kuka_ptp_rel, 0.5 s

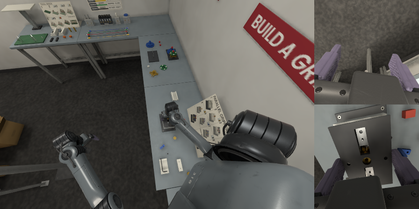R joints -18 -2 9 111 23 -93 10, 314 -330 968, 0 0 -100, -67 -75 0, 92. L joints 29 -4 -6 70 -4 -99 11, 587 173 1057, 0 0 -100, 0 -100 0, 94. Torso joints 678. Base. Camera 200 -49 1791, 29 -35 -89, -77 -64 0

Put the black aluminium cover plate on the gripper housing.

R: PTP_REL {A1 0.21, A2 -0.67, A3 0.46, A4 -1.35, A5 -0.18, A6 1.35, A7 -0.49}
R: GRIP(79.9)
